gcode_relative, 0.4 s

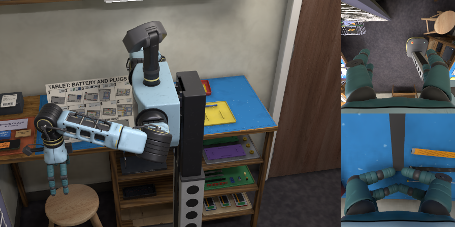R -60 -689 852, 0 -6 -100, 100 9 0, 9, tips 19 -12 109, 19 13 109, -19 6 107, -19 -5 107. L 386 407 1290, 0 0 -100, 0 -100 0, 112, tips 19 66 131, 19 -66 131, -19 -66 131, -19 66 131. Base. Camera 207 1409 2227, -13 -80 -59, -99 16 1

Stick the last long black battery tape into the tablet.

T1 G91 G1 X-0.5 Y2.9 Z3.9 A0.0 B0.0 C0.0 S0.0
T2 G91 G1 X0.1 Y0.4 Z-0.2
